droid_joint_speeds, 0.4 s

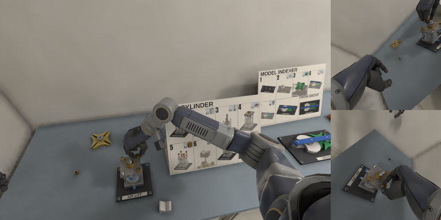R joints 34 60 -76 89 78 -70 -32, 473 -28 130, 0 -1 -100, 19 98 -1, 0, tips 14 36 123, 16 57 125, 6 44 71, -10 40 63, -21 39 56. L joints 98 85 -83 118 89 -61 -1, 397 334 232, 0 0 -100, -94 34 -1, 12, tips 15 -28 124, 15 -66 125, 7 -44 74, -10 -40 66, -21 -39 60. Torso joints 654. Base. Head -18 42. Camera 113 -24 672, 71 -23 -67, -31 -95 0

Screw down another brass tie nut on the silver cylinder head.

[-0.08, -0.38, -0.05, 0.62, -1.75, -0.34, 2.49, 1.00, -0.001, -0.010, 0.006, -0.004, 0.008, 0.005, 0.000, 0.000, -0.009, 0.000, 0.000, -0.006, -0.001, 0.002, -0.008, 0.00, 0.01, 0.01, 0.00, 0.01, -0.01, 0.00, 0.88, 0.000, 0.000, 0.000, 0.000, 0.000, 0.000, 0.000, 0.000, 0.000, 0.000, 0.000, 0.000, 0.000, 0.000, 0.000, -0.003, 0.000, 0.000, 0.000, 0.00, 0.00]
